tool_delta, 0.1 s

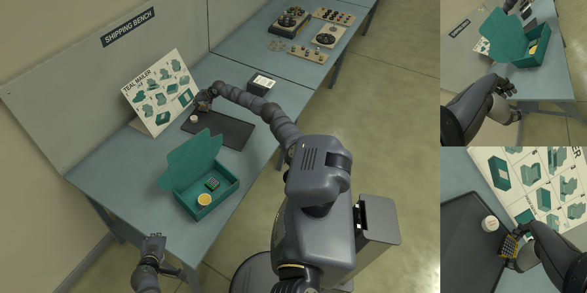R -98 1100 1181, 9 97 24, -94 0 34, 47, tips 16 16 124, 24 76 125, 6 78 125, -10 40 61, -21 40 55. L -215 1019 356, -10 98 17, -3 16 -99, 40, tips 14 -19 124, 21 -74 126, 4 -74 125, -13 -75 121, -27 -77 109. Base. Camera 1152, -1 77 63, 100 1 0

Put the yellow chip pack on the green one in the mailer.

R494500474500500500485t500520496i499490499m500488497r500500498l500500499 L500501500500500500499t500500500i500501500m500501500r500500500l500500500 B500500500
